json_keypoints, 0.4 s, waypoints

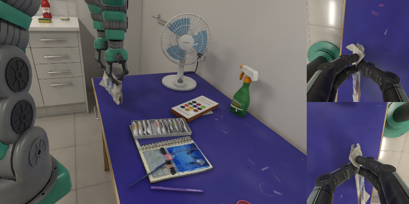R 541 -30 137, 0 0 -100, -89 46 0, 0, tips 0 -8 146, 12 3 147, -12 3 147. L 623 135 137, 1 0 -100, 89 -46 1, 0, tips 0 7 146, 12 -5 147, -12 -4 147. Camera -11 -615 498, 71 50 -50, 60 -80 7
{"right": {"points": [541.2, -29.9, 257.0, 549.9, -34.9, 137.0, 532.1, -25.8, 137.0], "thumb": [0.0, -8.0, 145.8], "index": [11.5, 3.2, 146.7], "middle": [-11.5, 3.4, 147.1]}, "left": {"points": [621.7, 135.8, 257.3, 631.5, 130.8, 137.4, 613.8, 139.9, 137.2], "thumb": [0.0, 6.9, 145.6], "index": [11.5, -5.3, 146.6], "middle": [-11.5, -4.3, 146.8]}}

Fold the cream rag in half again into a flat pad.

{"right": {"points": [561.7, 6.3, 269.4, 570.6, 2.2, 149.4, 552.8, 11.3, 149.5], "thumb": [0.0, 7.1, 138.7], "index": [11.5, -7.3, 141.6], "middle": [-11.5, -9.6, 141.1]}, "left": {"points": [643.3, 174.6, 270.3, 651.6, 169.3, 150.3, 633.8, 178.3, 150.3], "thumb": [0.0, -7.4, 138.7], "index": [11.5, 5.8, 141.7], "middle": [-11.5, 6.8, 141.8]}}
